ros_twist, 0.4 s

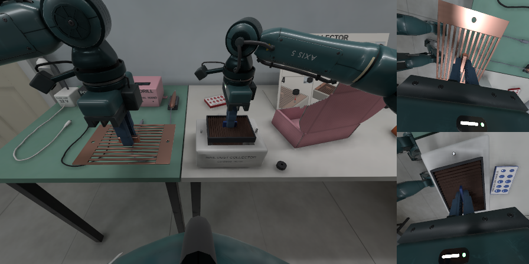R 467 -89 118, 0 0 -100, 100 1 0, 5. L 360 149 161, 0 0 -100, 100 1 0, 11. Base. Head 0 42. Camera 113 0 398, 74 0 -67, 0 -100 0

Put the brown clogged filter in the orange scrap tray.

right_twist: {linear: {x: -0.002, y: -0.004, z: 0.039}, angular: {x: 0.00, y: 0.00, z: 0.00}}
right_gripper: {position: 0.000}
left_twist: {linear: {x: 0.000, y: 0.000, z: 0.000}, angular: {x: 0.00, y: 0.00, z: 0.00}}
left_gripper: {position: 0.000}
cmd_vel: {linear: {x: 0.000, y: 0.000}, angular: {z: 0.000}}
head: {pan: 0.00, tilt: 0.00}
